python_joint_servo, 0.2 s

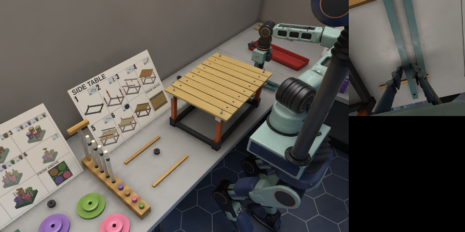R joints 105 74 90 116 -76 83 10, 324 -316 33, 0 0 -100, 0 -100 0, 33. Torso joints 275. Base. Camera -172 908 880, 49 -55 -67, -75 -67 0
arm.servo_j([1.824, 1.299, 1.567, 2.017, -1.327, 1.455, 0.181])
arm.gripper.move(0.033)
torso.move(0.275)
base.move(0.000, 0.000, 0.000)

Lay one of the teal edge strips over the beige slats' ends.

arm.gripper.move(0.000)
